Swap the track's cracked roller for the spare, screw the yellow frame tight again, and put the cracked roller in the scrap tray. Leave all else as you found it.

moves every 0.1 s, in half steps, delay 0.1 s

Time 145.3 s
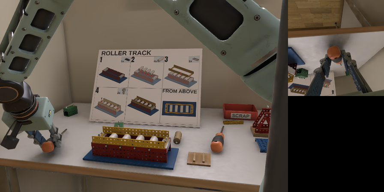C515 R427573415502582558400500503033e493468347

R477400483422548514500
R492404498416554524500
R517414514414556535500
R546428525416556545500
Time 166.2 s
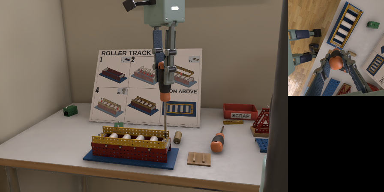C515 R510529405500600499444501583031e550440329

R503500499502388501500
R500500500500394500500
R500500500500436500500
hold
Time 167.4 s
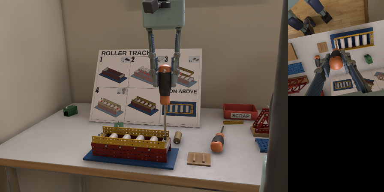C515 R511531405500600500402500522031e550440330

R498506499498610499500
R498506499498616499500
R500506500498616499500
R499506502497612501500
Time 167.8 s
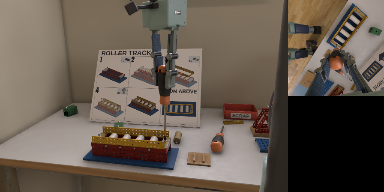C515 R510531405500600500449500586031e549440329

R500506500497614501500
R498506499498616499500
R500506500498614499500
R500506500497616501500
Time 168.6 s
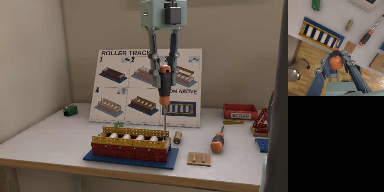C515 R510531406500600501593500536031e549440329

R501506498497614501500
R499506497498616499500
R499506497498616499500
R501506498499614502500
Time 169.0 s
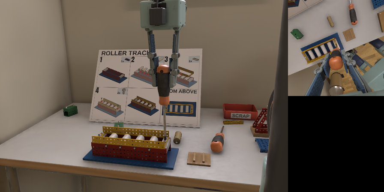C515 R510531405501600501588500453031e549440329

R500506500499616502500
R500506500497614501500
R500506500497612501500
R500504500499604502500
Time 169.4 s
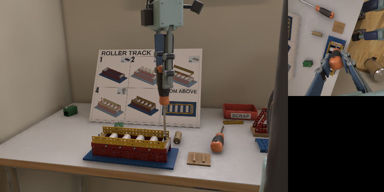C515 R511531406501600501520501402031e549440330

R498496499499566502500
R498486499499516502500
R498484499499456502500
R500492500500410500500
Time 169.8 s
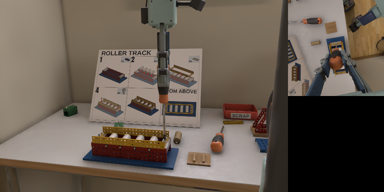C515 R510529405500600500489500401031e549440329

R500500500500392500500
R500500500500390500500
R500500500500388500500
R500500500500386500500
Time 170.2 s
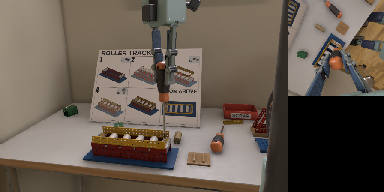C515 R510529405500600500564500423031e549440329

R501500498502386501500
R501500498502388501500
R501498498500386500500
R502500501500388500500
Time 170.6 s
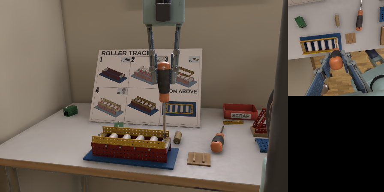C515 R510529405499600501600501500031e550440328

R502500501500388500500
R500500500500388500500
R500500500500388500500
R500500500500388500500
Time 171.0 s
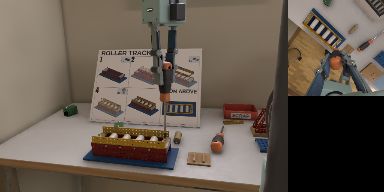C515 R511529405499600500565500576031e550440329

R501498498502386501500
R500500500502388501500
R500500500500388500500
R502500501500388500500
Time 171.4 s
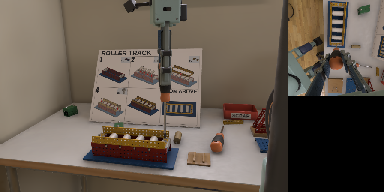C515 R511529405499600500485500599031e550440329

R502500501499384502500
R500498500500386500500
R500500500502386501500
R500500500502396501500
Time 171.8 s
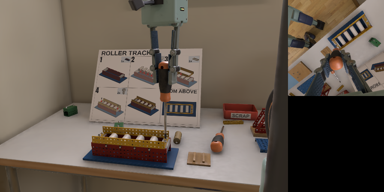C515 R511529405500600499414501552031e550440330

R500500500500436500500
R500498500500476500500
hold
R500500500
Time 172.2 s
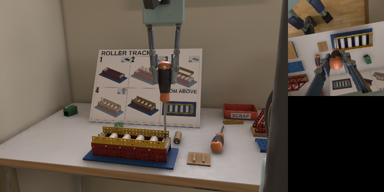C515 R511529405500600499401500514031e550440329

R500502500
R500512500
R499520502500508500500
R499514502500548500500
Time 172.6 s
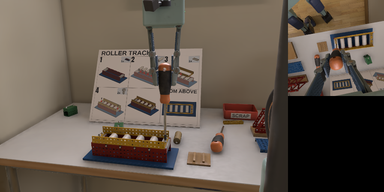C515 R511531405500600500401500515031e550440330

R498506499500590500500
R498506499500610500500
R498506499500614500500
R499506502498614499500
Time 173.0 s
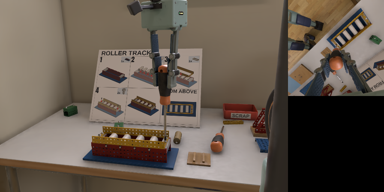C515 R511531405500600500432500574031e549440330

R499506502498612499500
R499506502500614500500
R498506499500616500500
R497506501500616500500
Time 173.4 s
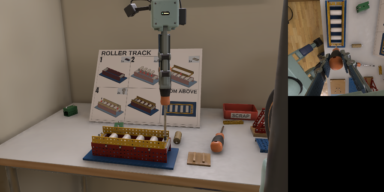C515 R510531405500600500512500599031e549440330

R499506502498614499500
R499506502498614499500
R499506502500614500500
R500506500500616500500
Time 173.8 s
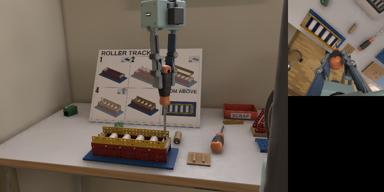C515 R510531406500600500583500555031e549440330

R502506501500614500500
R502506501500614500500
R499506502500614500500
R500506500500614500500
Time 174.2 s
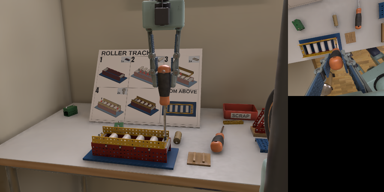C515 R511531406500600500596500473031e549440330

R502506501500616500500
R502506501500616500500
R500506500500614500500
R500506500500616500500
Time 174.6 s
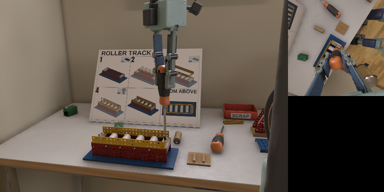C515 R511531406500600500542500409031e549440330

R500504500500608500500
R500496500500566500500
R500486500500514500500
R500484500500456500500
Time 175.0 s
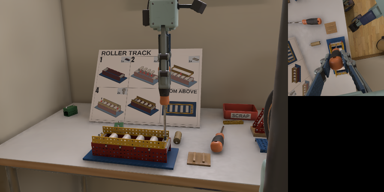C515 R511531406500600500482500402031e550440330

R499492502500410500500
R497500501500392500500
R497500501500388500500
R500500500501388503500
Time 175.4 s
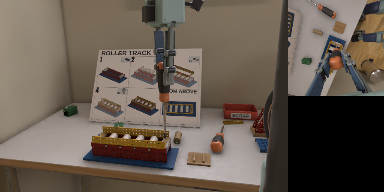C515 R511529406500600500556500417031e549440330

R500500500501388503500
R500500500500388500500
R498500499500386500500
R498500499500386500500
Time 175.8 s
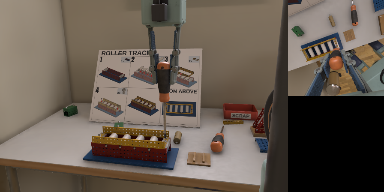C515 R510529406499600500599501489031e549440330

R500498500502388501500
R498498499502388501500
R498500499500386500500
R501500498500388500500
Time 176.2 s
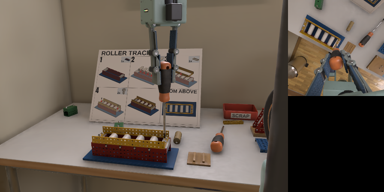C515 R510529406499600500580500560031e550440329

R501500498499388502500
R501500498499388502500
R500500500502386501500
R500500500502386501500
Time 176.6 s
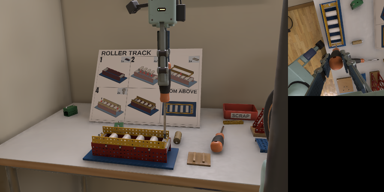C515 R510529405499600499506501600031e549440330

R501498498502386501500
R501500498500388500500
R501500498500390500500
R502500501502388501500
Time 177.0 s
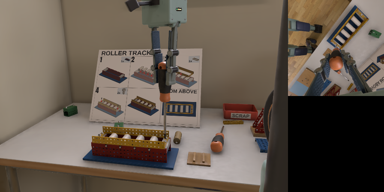C515 R511529405500600499427501569031e549440329

R502498501502394501500
R500500500500434500500
R500500500
hold
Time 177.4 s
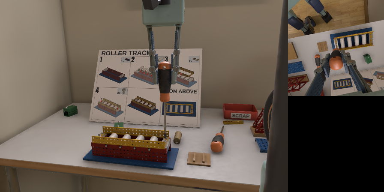C515 R511529405500600500401500515031e550440329

R500498500500500500500
R500502500
R500512500
R500520500500508500500
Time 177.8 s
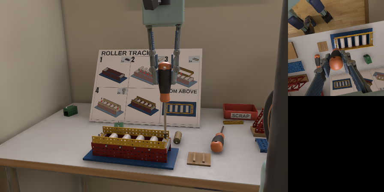C515 R511530405500600500401500515031e549440330

R500514500500548500500
R498506499500590500500
R498506499500608500500
R497506501500612500500
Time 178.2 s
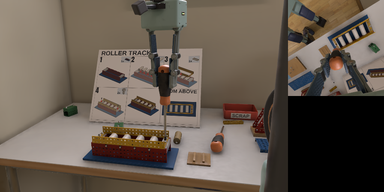C515 R511531405500600500424500565031e549440330

R499506502499614502500
R499506502499616502500
R499506502500614500500
R499506502500616500500
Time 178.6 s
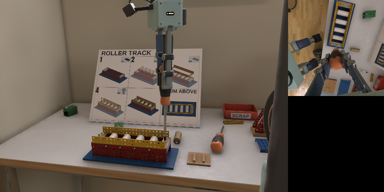C515 R511531405500600500490500599031e549440330

R499506502500614500500
R499506502500612500500
R499506502500614500500
R501506503500616500500
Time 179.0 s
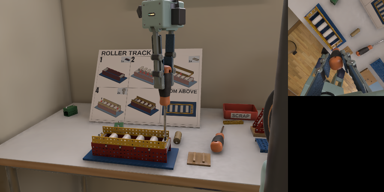C515 R510531405500600500569500572031e549440330

R501506503500614500500
R501506503500614500500
R501506503500616500500
R501506503500614500500
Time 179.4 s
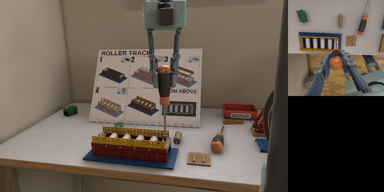C515 R511531406499600500600501494031e549440330

R502506501500614500500
R502506501500614500500
R500506500500614500500
R500506500498614499500
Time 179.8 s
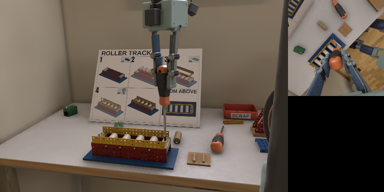C515 R511531406499600500551500414031e549440330

R500506500498614499500
R501504498500606500500
R501494498500566500500
R500484500500516500500
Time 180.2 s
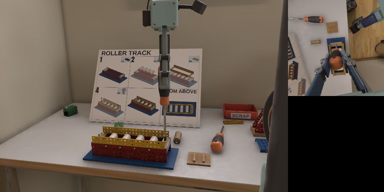C515 R511531406500600500483500402031e550440329

R499486502500456500500
R499494502500408500500
R500500500500390500500
R500500500500388500500
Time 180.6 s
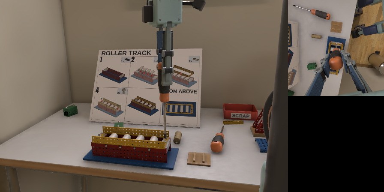C515 R511529406500600500527500404031e550440329

R498500499500388500500
R497500501499388502500
R497500501501388503500
R500498500502386501500
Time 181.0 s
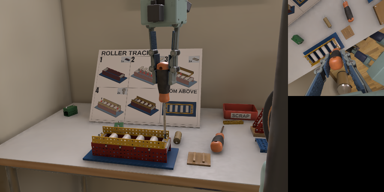C515 R510529406499600500591500458031e549440330

R501498498500388500500
R498500499500386500500
R500500500500388500500
R501500498500388500500
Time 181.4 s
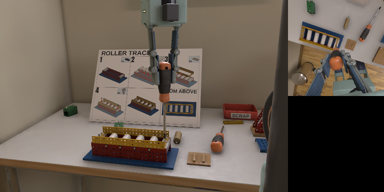C515 R510529406500600500585500552031e549440330

R500500500501388503500
R498500499501386503500
R501500498502388501500
R501500498501388498500
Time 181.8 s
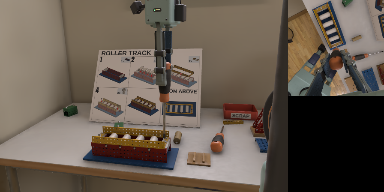C515 R510529406499600499527501596031e549440330

R501498498500388500500
R500500500500386500500
R502500501502386501500
R503500499502388501500
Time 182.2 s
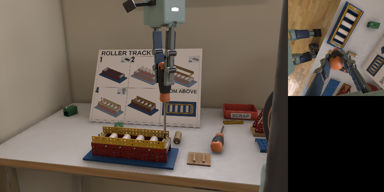C515 R510529405500600500444500583031e549440330

R503498499499388502500
R500500500500396500500
R500500500500434500500
R500500500500476500500
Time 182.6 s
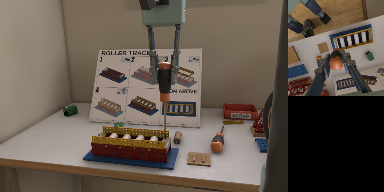C515 R511529405500600500401500516031e549440329

R500498500
hold
R500502500
R500512500500506500500
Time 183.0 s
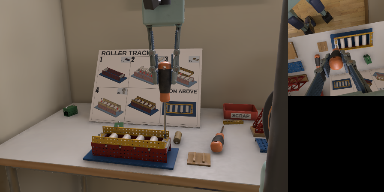C515 R511529405500600500401500514031e550440329

R500520500500518500500
R500514500500550500500
R498506499500582500500
R497506501500604500500
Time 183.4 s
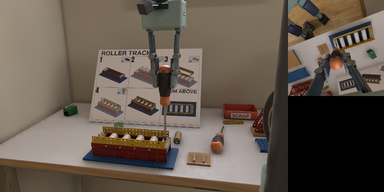C515 R511531405500600500409500540031e549440330

R497506501500612500500
R499506502500614500500
R499506502500612500500
R499506502500614500500
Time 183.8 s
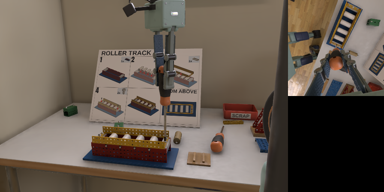C515 R511531405500600500469500595031e549440330

R499506502500614500500
R499506502500614500500
R498506504498614499500
R498506504498616499500
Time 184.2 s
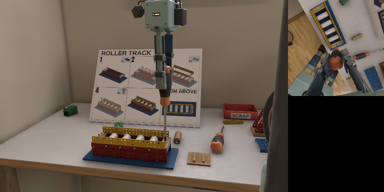C515 R510532406499600499561501579031e549440330

R499506502500616500500
R500506500500614500500
R499506502500612500500
R501506503500614500500
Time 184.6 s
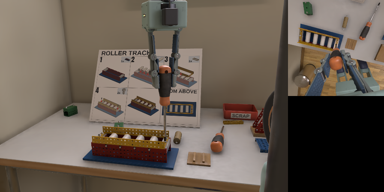C515 R510532406500600500600500504031e549440330

R502506501500614500500
R502506501500614500500
R500506500500610500500
R500506500500582500500
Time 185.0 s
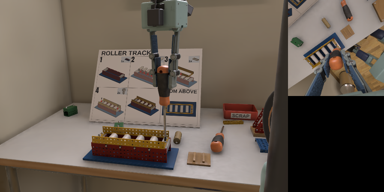C515 R511532406499600500577500436031e549440330

R500506500500558500500
R500500500500496500500
hold
hold
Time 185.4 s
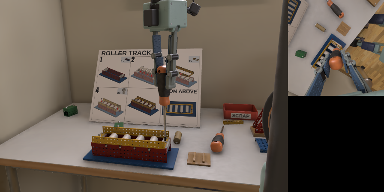C515 R511532406499600500563500422031e549440330

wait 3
R500496500
R500492500
R500488500
R499488502
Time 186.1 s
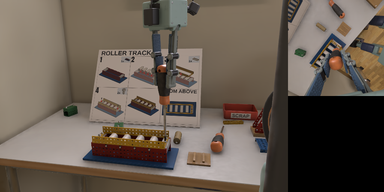C515 R511531406500600500563500422031e549440330

R500492500
hold
R500498500
hold
